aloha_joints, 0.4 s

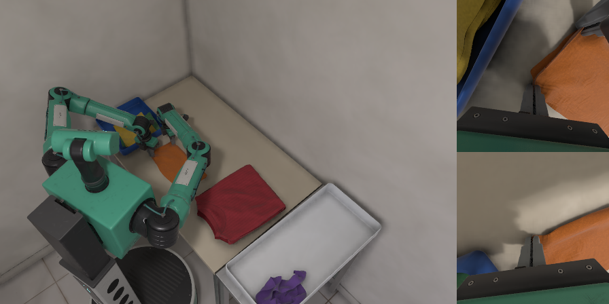R joints 77 -14 -96 49 -97 86 94, 609 173 14, -5 -9 -99, -49 -86 10, 2. L joints 86 52 -109 117 -101 65 -106, 486 215 14, 1 -11 -99, 12 -99 11, 2. Torso joints 634. Base. Camera -300 -748 1543, 52 33 -79, 53 -85 0
[1.493, 0.901, -1.907, 2.039, -1.770, 1.139, -1.845, 0.02, 1.352, -0.252, -1.670, 0.854, -1.695, 1.499, 1.648, 0.02, 0.634, 0.000, 0.000, 0.000]

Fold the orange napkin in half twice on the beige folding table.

[1.520, 0.856, -1.919, 2.039, -1.777, 1.223, -1.800, 0.00, 1.362, -0.190, -1.660, 0.972, -1.722, 1.435, 1.704, 0.04, 0.634, 0.000, 0.000, 0.000]
